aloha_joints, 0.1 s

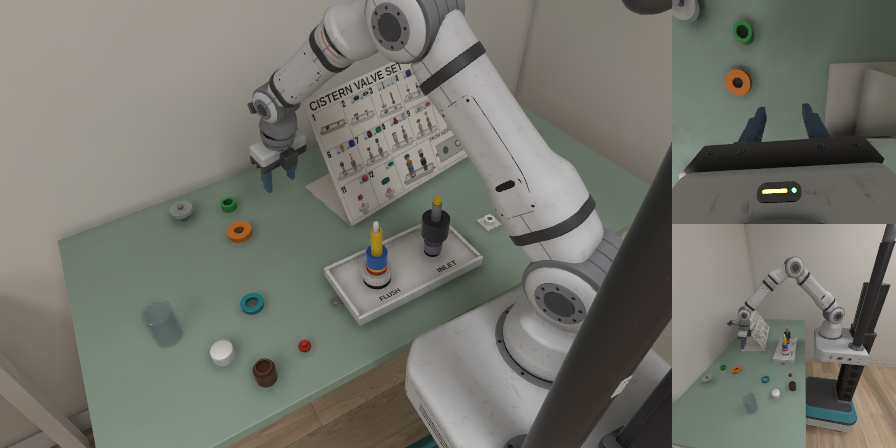R joints -22 39 94 -3 35 9, 643 228 932, 20 5 -98, 26 -96 0, 52. Torso joints 520. Base. Camera -195 442 1627, 66 -27 -70, -43 -90 -7
[-0.384, 0.687, 1.633, -0.051, 0.613, 0.155, 0.47, 0.520, 0.000, 0.000, 0.000]

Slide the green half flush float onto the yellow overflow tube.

[-0.411, 0.803, 1.460, -0.043, 0.620, 0.133, 0.47, 0.520, 0.000, 0.000, 0.000]
